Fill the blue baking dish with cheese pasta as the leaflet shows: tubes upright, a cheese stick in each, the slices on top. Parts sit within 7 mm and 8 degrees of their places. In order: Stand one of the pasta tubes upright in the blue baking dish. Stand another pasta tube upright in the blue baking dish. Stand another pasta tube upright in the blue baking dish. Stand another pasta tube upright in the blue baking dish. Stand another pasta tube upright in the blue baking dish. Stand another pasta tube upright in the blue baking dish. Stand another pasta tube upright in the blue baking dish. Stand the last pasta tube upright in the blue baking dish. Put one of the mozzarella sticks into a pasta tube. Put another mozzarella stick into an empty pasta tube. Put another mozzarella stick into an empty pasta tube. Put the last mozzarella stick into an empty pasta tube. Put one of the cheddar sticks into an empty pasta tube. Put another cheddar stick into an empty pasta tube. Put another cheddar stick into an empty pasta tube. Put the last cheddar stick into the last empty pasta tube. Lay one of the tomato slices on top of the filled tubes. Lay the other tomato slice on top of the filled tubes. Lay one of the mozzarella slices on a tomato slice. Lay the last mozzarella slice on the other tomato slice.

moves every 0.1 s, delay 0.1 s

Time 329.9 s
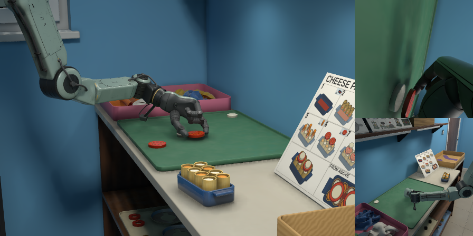C513 R512615700533550420592500538034t520519649i520591650m508553579r487551570e411568667

R500487479t499506499
R500484473500501500500
R500481469500502500500
R500479465
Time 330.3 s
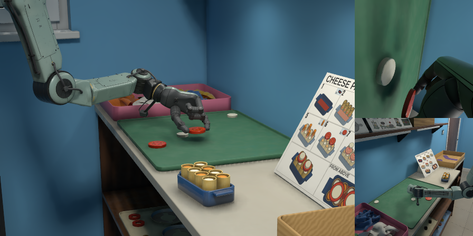C513 R512609689532550420593500537034t520519648i520591650m508553579r487551570e407570661

R501478462499502500500
R501481461499502500500
R500485462499502501500
R500492460499502500500
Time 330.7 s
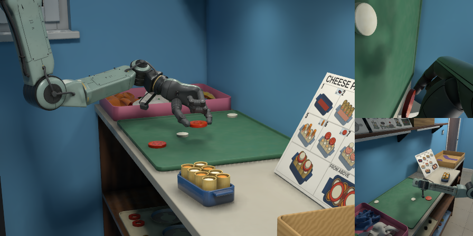C513 R513600672529551419594501535034t519519648i520591650m508553579r487551570e402572652

R500498459499502500500
R499501458499502500500
R498500458499502500500
R499500457499502500500
